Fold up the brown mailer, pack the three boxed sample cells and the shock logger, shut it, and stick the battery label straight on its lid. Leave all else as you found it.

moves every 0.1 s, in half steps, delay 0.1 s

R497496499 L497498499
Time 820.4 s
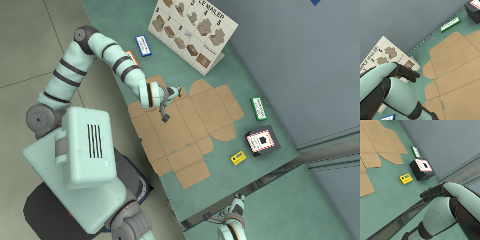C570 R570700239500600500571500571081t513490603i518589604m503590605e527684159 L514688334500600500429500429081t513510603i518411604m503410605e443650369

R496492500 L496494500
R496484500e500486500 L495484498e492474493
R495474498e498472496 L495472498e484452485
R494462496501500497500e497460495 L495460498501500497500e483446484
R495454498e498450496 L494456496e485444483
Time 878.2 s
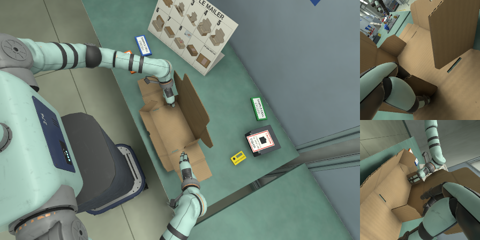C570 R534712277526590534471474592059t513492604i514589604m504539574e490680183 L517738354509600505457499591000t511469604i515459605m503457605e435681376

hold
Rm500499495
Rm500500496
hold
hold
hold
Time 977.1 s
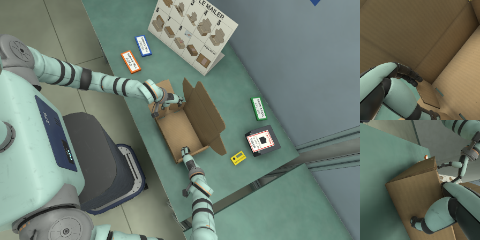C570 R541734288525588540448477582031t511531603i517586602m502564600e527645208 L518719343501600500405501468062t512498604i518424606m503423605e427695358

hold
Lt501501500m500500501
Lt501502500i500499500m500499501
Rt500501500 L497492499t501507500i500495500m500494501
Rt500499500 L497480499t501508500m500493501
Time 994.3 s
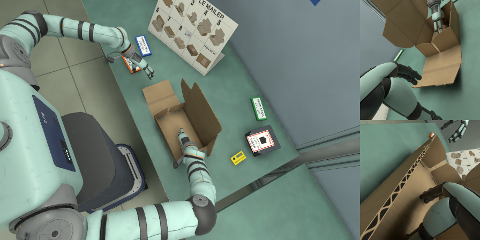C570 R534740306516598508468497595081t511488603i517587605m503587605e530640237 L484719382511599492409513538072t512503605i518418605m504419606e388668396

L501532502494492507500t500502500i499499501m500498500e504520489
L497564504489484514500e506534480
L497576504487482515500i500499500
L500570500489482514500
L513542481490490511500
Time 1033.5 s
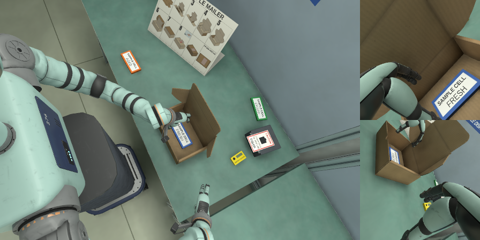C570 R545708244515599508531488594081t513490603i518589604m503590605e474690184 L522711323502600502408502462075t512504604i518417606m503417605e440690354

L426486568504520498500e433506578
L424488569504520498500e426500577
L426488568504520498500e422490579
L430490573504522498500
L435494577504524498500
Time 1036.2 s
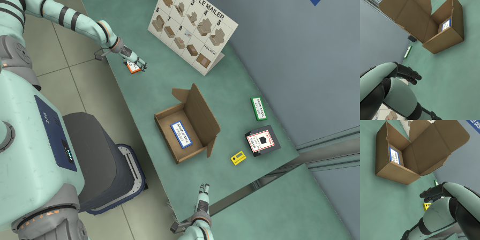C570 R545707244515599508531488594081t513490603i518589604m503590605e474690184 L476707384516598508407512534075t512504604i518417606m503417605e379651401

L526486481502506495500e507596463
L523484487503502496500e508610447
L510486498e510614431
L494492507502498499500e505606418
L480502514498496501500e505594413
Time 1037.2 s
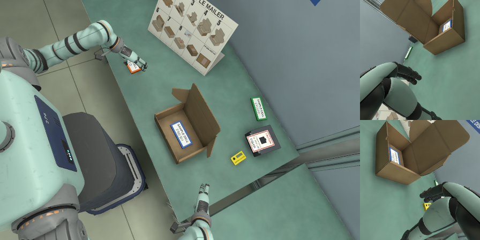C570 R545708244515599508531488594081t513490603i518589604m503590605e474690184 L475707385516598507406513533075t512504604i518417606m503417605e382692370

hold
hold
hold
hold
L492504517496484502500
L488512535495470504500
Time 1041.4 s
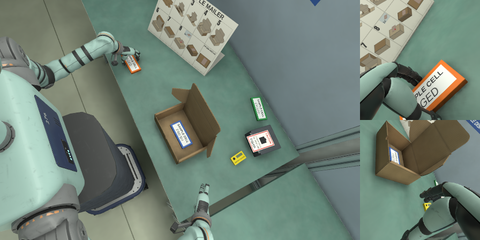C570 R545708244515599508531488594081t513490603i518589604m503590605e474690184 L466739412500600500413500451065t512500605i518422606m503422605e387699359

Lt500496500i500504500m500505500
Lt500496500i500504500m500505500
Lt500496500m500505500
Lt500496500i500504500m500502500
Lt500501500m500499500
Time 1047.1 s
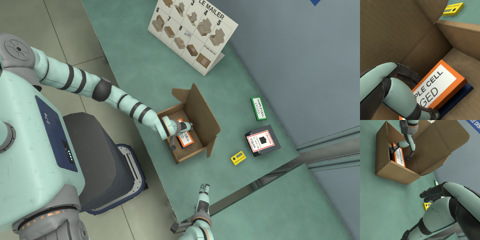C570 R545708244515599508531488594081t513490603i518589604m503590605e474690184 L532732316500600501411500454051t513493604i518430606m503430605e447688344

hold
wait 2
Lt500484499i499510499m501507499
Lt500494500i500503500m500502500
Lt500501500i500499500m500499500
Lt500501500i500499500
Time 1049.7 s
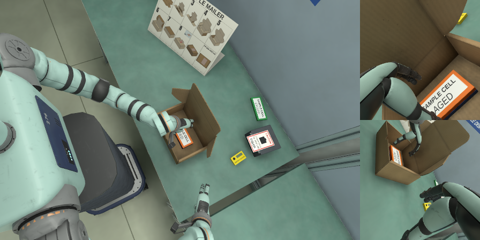C570 R545708244515599508531488594081t513490603i518589604m503590605e474690184 L529717317501600500411501455074t512504605i518417606m503417605e444690346

L435462555504518498500e450516559
L425478566504520498500e434516571
L420486573504520498500e424510578
L420488573504522498500e419502581
L423490576504522498500e416490584
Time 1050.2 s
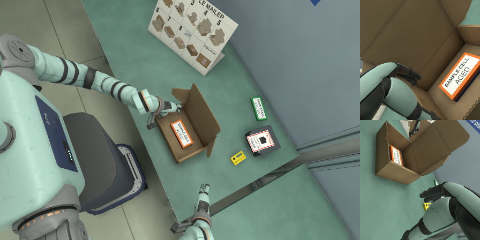C570 R545708244515599508531488594081t513490603i518589604m503590605e474690184 L511709333504600503404504472074t512504605i518417606m503417605e425693365

L427492579504524498500e411474588
L434494584505528497500e407456593
L439498591505530497500
L441500594505530497500
L442498594505532496500
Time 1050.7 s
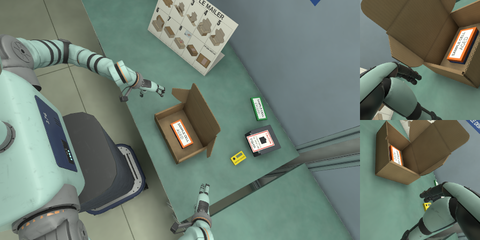C570 R545708244515599508531488594081t513490603i518589604m503590605e474690184 L492708355508600506400508497074t512504605i518417606m503417605e399680388

L444498593505532496500
L444498593505532496500
L445498590505532496500
L450496586505528496500e447402527
L470496554503516496500
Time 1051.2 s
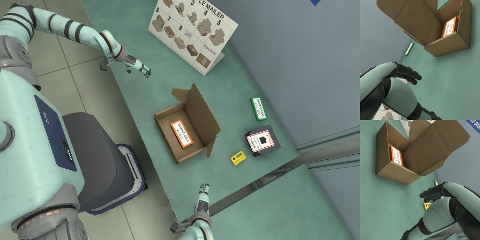C570 R545708244515599508531488594081t513490603i518589604m503590605e474690184 L477708380514599507405512528074t512504605i518417606m503417605e377653400

L491496518502506499500
hold
hold
hold
hold
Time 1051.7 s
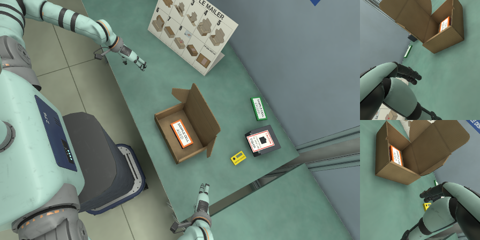C570 R545708244515599508531488594081t513490603i518589604m503590605e474690184 L475707385515599508406512532074t512504605i518417606m503417605e376650401

L499498498
L506496493e501522493
L516492486501504497500e504546485
L521490483503506496500e507572472
L522488485503504496500e508596456
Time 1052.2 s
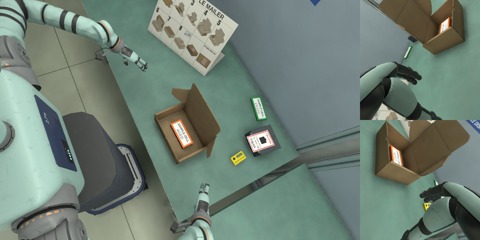C570 R545708244515599508531488594081t513490603i518589604m503590605e474690184 L477707383517598508407513534074t512504605i518417606m503417605e378660398

L514486493e510608438
L503490501e512608423
L490498507500496500500e513598416
L479506512499494503500e512582417
L475510512500496504500e511562430
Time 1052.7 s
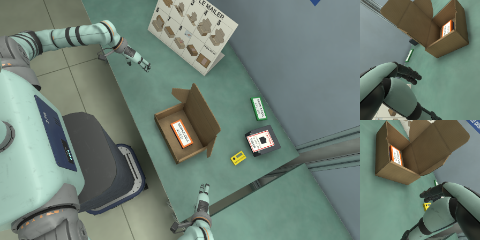C570 R545708244515599508531488594081t513490603i518589604m503590605e474690184 L479705383518598508407514535074t512504605i518417606m503417605e380683382

L477510508500496504500e509540449
L487506506e505520473
hold
hold
hold
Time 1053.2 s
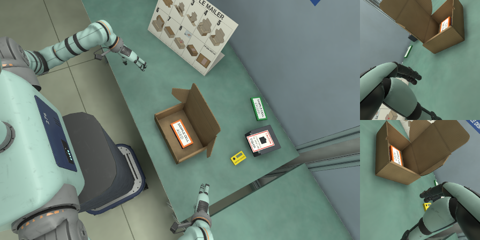C570 R545708244515599508531488594081t513490603i518589604m503590605e474690184 L475708385516598508406512532074t512504605i518417606m503417605e382692370

hold
B501493508
B504481523
B508468539
B511458552
B512451561
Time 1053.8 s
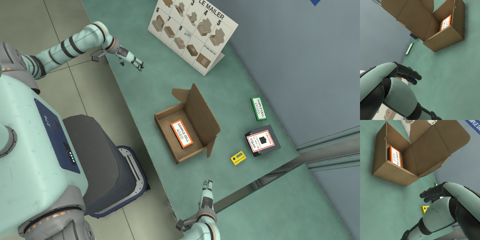C570 R551707247515598508524488596081t513490603i518589604m503590605e485690181 L471708384515598508404513526074t512504605i518417606m503417605e381692362

L508496494 B513448564
B513450562
B511456555
B508466542
B505479526
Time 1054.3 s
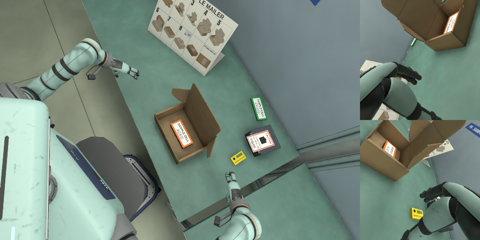C570 R577708257512599512500487599081t513490603i518589604m503590605e529690179 L467707369512598513401512502074t512504605i518417606m503417605e382692326

hold
hold
hold
hold
hold
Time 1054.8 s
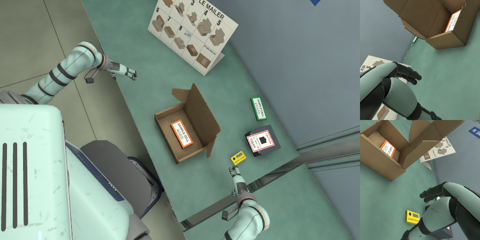C570 R578707260512599512497488599081t513490603i518589604m503590605e532690179 L464708369512598512401512499074t512504605i518417606m503417605e383692324

hold
hold
hold
hold
R507506519499488494500t500502501i500499500m500499500
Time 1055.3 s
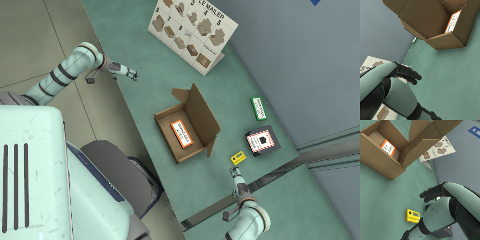C570 R579708259512599512498488599081t513490603i518589604m503590605e532690179 L466707368512598513401512499074t512504605i518417606m503417605e383692324

R520516537497476488500t500508502i500493501m500493500
R525520543498472486500t500513502i500488501m500488500
R527520543498472486500t500511501m500488500
R524520542498472486500t500508500i500495498m500495500
R521518541498472486500i500501499m500496500e524500551
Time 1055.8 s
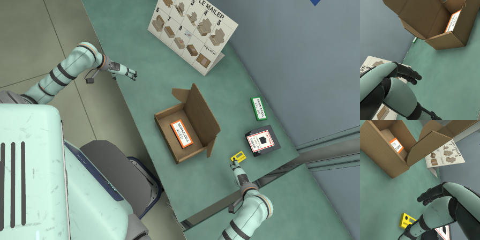C570 R585713270519597514474491596061t513503607i518575606m503578605e540690190 L465708369512598513401512499074t512504605i518417606m503417605e383692324

R521518541498472486500t500495499i500501500m500498500
R524518542498472486500t500508500i500490500m500493499
R524520542498472486500t500502500i500498500m500499500
R522518538498474486500t501515499i500493500m500497500
R513508523498486492500t500496499i500504499m500502500
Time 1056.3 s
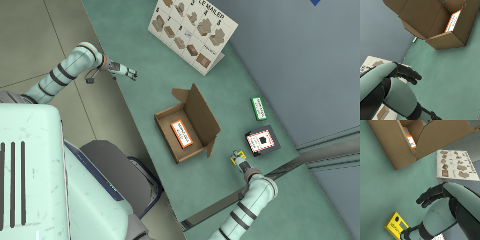C570 R591719281526595518450498587051t513507605i518570606m503573605e545688202 L465708369512598513401512499074t512504605i518417606m503417605e383692324

R503498505499496498500t500495499
R496496497i500505500m500502500
hold
R500502500
R511524508
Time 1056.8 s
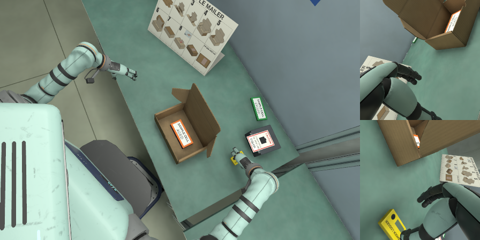C570 R593720284528594519444500583057t513505604i518575605m503575605e547687205 L465707369512598513401512499074t512504605i518417606m503417605e383692324

R520546515
R523550516
R518548514499498498500
R510542506
R503532501
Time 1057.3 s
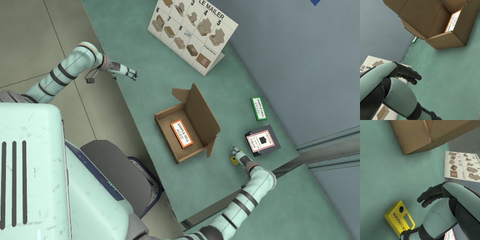C570 R597732287528594519444500583058t513504604i518575605m503575605e547687213 L466708369512599513401512499074t512504605i518417606m503417605e383692324

R499516498
R499502498
hold
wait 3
R500498500
hold
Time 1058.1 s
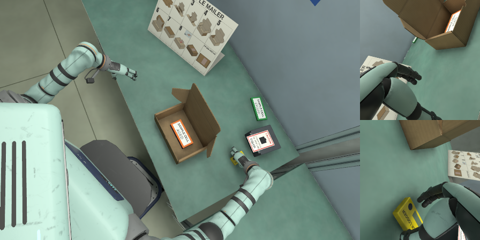C570 R598737288528594519444500583058t513504604i518575605m503575605e547688215 L465708369512598513401512499074t512504605i518417606m503417605e383692324

hold
R499496498
hold
R499498498t500504500i500498500m500497500
R499504498t500507500i500496500m500495500
R499508498i500496500m500495500
R498506501t500505500i500496500m500495500
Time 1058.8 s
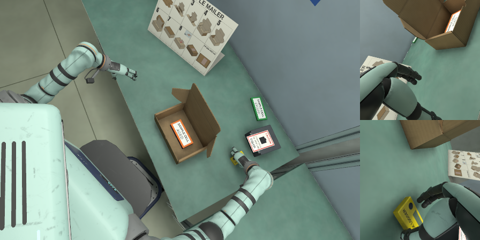C570 R598738288528594519444501583050t513509604i518572605m503571605e547688215 L465708369512598513401512499074t512504605i518417606m503417605e383692324

R498502501t500504500i500495500m500495500
Rt500504500i500495500m500495500
R499498498t500504500i500495500m500495500
Rt500504500i500495500m500495500
Rt500499500i500495500m501500500
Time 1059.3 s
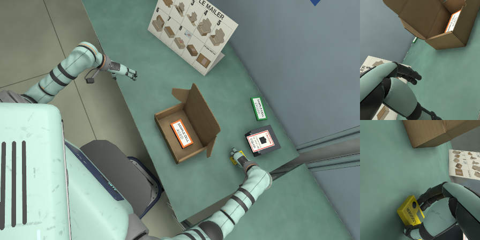C570 R598739288528594519444500583038t513514604i518565606m503564605e547688216 L465708369512598513401512499074t512504605i518417606m503417605e383692324

Rt500501500i500499500m500499500
Rt500509499i500496499m500497499
Rt501518497i500491498m500494498
Rt502521495i499488497m500493498
hold
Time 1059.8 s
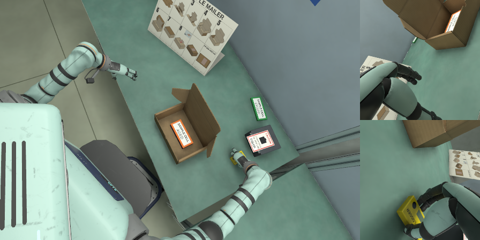C570 R598739288528594519444500583035t513516604i518563605m504563605e547688216 L465708369512598513401512499074t512504605i518417606m503417605e383692324

Rt502521495i499487497m500492498
R498492496t501520495
R493472494
R489450492e495504480
R482438484
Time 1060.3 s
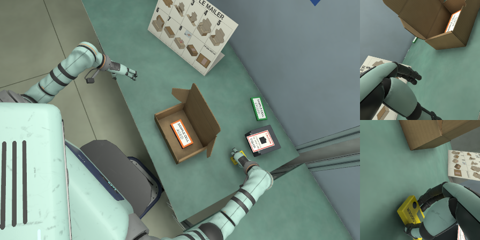C570 R597735287529594519444501583035t513516604i517563605m503563605e547688214 L465708369512598513401512499074t512504605i518417606m503417605e383692324

R475432479501502502500
R470436470502508504500
R469444464502516508500
R470454459503524512500
R472464456503528516500
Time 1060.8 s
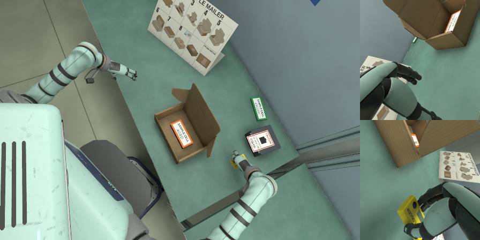C570 R590718279527595517454497589035t513516604i517563605m503563605e544689199 L465707369512598513401512499074t512504605i518417606m503417605e383692324

R471470454503530516500
R471472454503530516500e469506453
R472472451503530516500e467506454
R472472451503532516500
R473474453502532514500
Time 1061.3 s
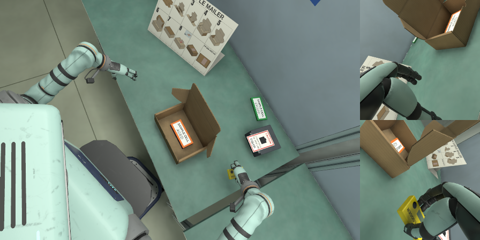C570 R583711267517598513480490598035t513516604i517563605m503563605e538690188 L465708369512598513401512499074t512504605i518417606m503417605e383692324

R475476457504528514500
R483484473502516510500
hold
hold
hold
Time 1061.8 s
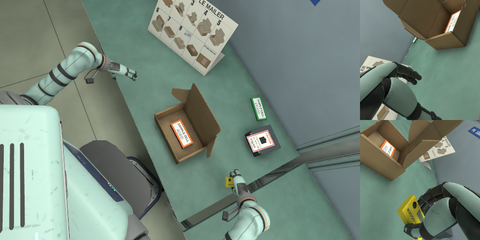C570 R579708259512599512498488599035t513516604i517563605m503563605e532689179 L465707369512598513401512499074t512504605i518417606m503417605e383692324

hold
hold
L459490502500496500500t500499500
L421482506499492498500t500493501i500503501m500502500
L408478506499492498500t500498500i500501500e436478468
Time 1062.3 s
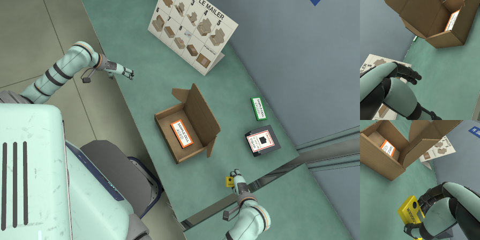C570 R579708260511599512497488599035t513516604i517563605m503563605e533689179 L460706369512599513401512497074t512503605i518418606m503417605e380691323

L406478507499492498500t500496501i500502500e440476466
L409480508497492499500t501489501i500507501m500504500e441474464
L410480507497492499500t500501500i500498500m500501500e445472464
L409480508500492500500t500496500i500502500m500502500e449472462
L409482510500492500500t500507499i500497499m500499500e453472462
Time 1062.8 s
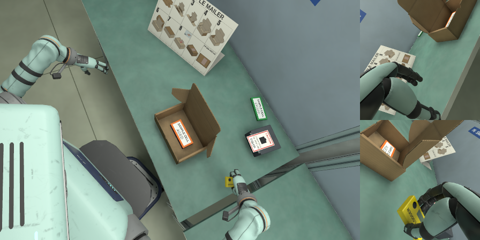C570 R579708259511599512497488599035t513516604i517563605m503563605e533689179 L434701371513598513402514489063t513497606i518421607m503421605e364684313

Rt500520495 L409482508497492499500t500505499i500499499e459472464
L415480507497492499500e467474467
L447488505500494500500m500499500e482484480
hold
hold
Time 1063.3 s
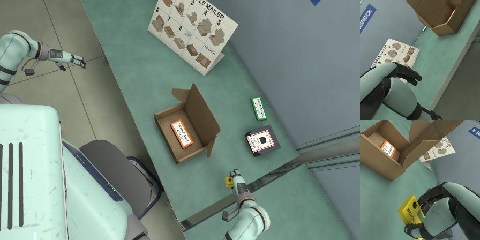C570 R579707259512599512497488599035t512516604i517563605m503563605e533689179 L415698372513598513403515482069t513502605i518420605m503420605e354678304

hold
hold
hold
hold
hold
hold
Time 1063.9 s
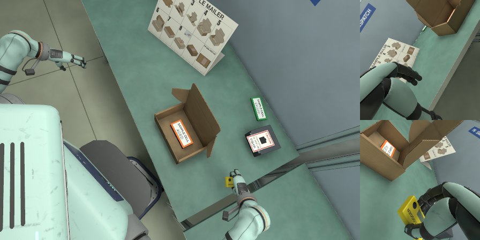C570 R579708259511599512497488599035t512516604i517563605m503563605e533689179 L415698372513598513403515482070t513502605i518420605m503420605e354678304

hold
R500496500
Re502508499 Le495502504
Re505512497 L500496500e493506508
Re511514495 Le492508511
R502494499e514514493 Le492508511
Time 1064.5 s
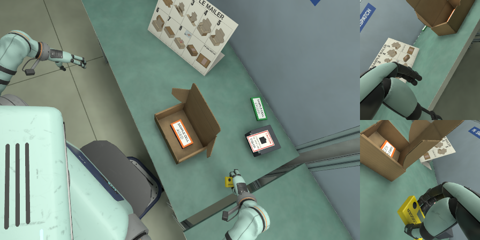C570 R579708259512599512497488599035t512516604i517563605m503563605e533691179 L415698372512598513403515482070t513502605i518420605m503420605e353678305

Re517516494 Le490510511
Re521518492 Le489512514
Re523518492 Le489514514
Re524518491 Le489514514
Re524518491 Le489512514
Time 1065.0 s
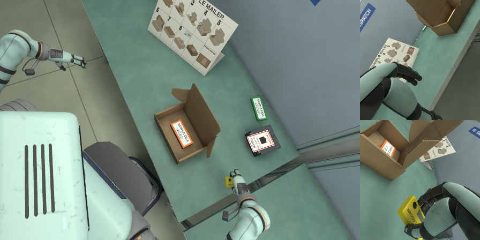C570 R579707259512599512497488599035t512516604i517563605m503563605e538695177 L415698372512598513403515482070t513502605i518420605m503420605e350682307

Re524516491 Le489512514
Re525514492 Le491512513
Re525514492 Le493512512
Re523514493 Le493512512
Re523514493 Le494512512
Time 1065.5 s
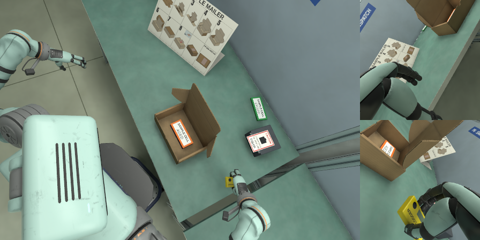C570 R579707259512599512497488599035t512516604i517563605m503563605e545699175 L415698372512598513403514482070t513502605i518420605m503420605e348685311

Re523512493 Le494512512
R499498498e523512493 Le496512511
Re522512494 Le496512511
R500498500e516510497 L502498499e498510510
R500500500e511506499 Le499506507
